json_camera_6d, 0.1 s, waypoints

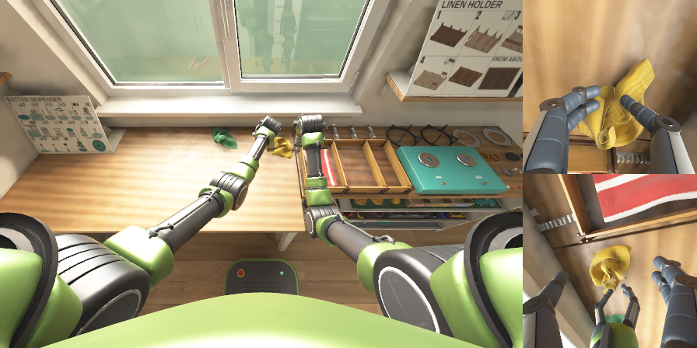R 176 -178 876, -7 30 95, -14 94 -31, 120, tips 0 -69 146, 12 68 147, -12 68 147. L 47 -156 966, 6 47 88, -9 -88 47, 27, tips 0 23 146, 12 -21 146, -12 -21 146. Base. Head 0 58. Camera 1570, 0 -53 -85
{"right": {"position": [0.176, -0.178, 0.876], "rotation": [0.987, 0.159, 0.025, -0.143, 0.939, -0.311], "gripper": 0.120, "thumb": [0.000, -0.069, 0.146], "index": [0.012, 0.068, 0.147], "middle": [-0.012, 0.068, 0.147]}, "left": {"position": [0.047, -0.156, 0.966], "rotation": [-0.994, 0.110, 0.015, -0.090, -0.878, 0.470], "gripper": 0.027, "thumb": [0.000, 0.023, 0.146], "index": [0.012, -0.021, 0.146], "middle": [-0.012, -0.021, 0.146]}, "base": [0.000, 0.000, 0.000], "head": [-0.001, 1.013]}

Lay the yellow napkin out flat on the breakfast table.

{"right": {"position": [0.176, -0.177, 0.876], "rotation": [0.987, 0.159, 0.024, -0.143, 0.939, -0.313], "gripper": 0.119, "thumb": [0.000, -0.069, 0.146], "index": [0.012, 0.068, 0.147], "middle": [-0.012, 0.067, 0.146]}, "left": {"position": [0.048, -0.152, 0.972], "rotation": [-0.993, 0.114, 0.009, -0.097, -0.881, 0.462], "gripper": 0.028, "thumb": [0.000, 0.023, 0.146], "index": [0.012, -0.022, 0.146], "middle": [-0.012, -0.022, 0.146]}, "base": [0.000, 0.000, 0.000], "head": [0.002, 1.013]}
